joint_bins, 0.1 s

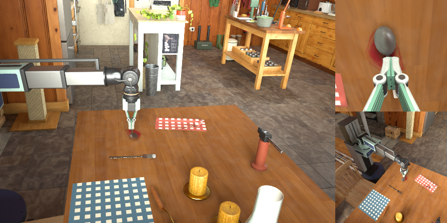R joints 12 94 131 135 0 -94 82, 759 -150 803, 0 0 -100, -100 7 0, 0. Torso joints 495. Base. Camera 644 -1291 1418, 21 88 -43, 98 -21 5

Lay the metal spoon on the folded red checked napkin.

126 126 127 127 127 131 126 96 128 128 128 128
